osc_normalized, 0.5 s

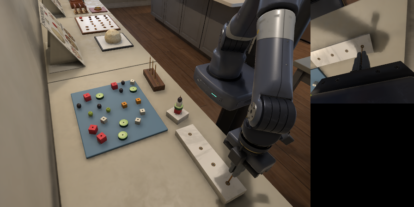R 373 413 104, 0 0 -100, 0 100 0, 3. Base. Camera 714 554 590, -35 -66 -66, -90 43 5

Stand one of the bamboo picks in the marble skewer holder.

[0.004, -0.001, -0.035, 0.000, 0.000, 0.000, 0.99, 0.000, 0.000, 0.000]
